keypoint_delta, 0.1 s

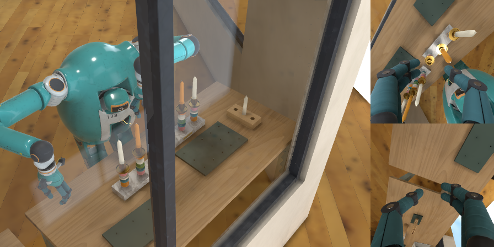R -452 1169 908, 0 100 0, 95 0 -31, 35, tips 0 -27 146, 12 25 146, -12 25 147. L -142 1046 1219, 0 100 0, -100 0 6, 48, tips 0 33 146, 12 -32 146, -12 -32 146. Base. Camera 1432, 1 67 75, 100 -1 0

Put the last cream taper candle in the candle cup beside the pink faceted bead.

R500500500496500501504500499t500500500i500500500m500501500 L539499503494501495504501506t500500500i500500500m500500500 B500500500
